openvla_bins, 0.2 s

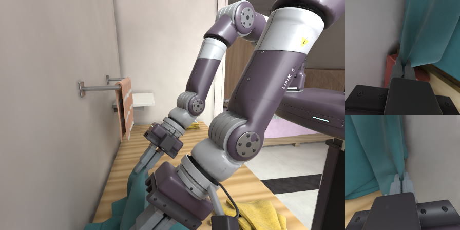R -83 144 486, -60 78 -15, -74 -62 -28, 7. L -56 196 289, -68 74 4, 71 64 29, 8. Base. Camera 1212, -3 -96 -26

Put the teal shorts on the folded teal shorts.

139 136 132 127 129 126 15 139 137 131 127 127 126 15 128 128 128
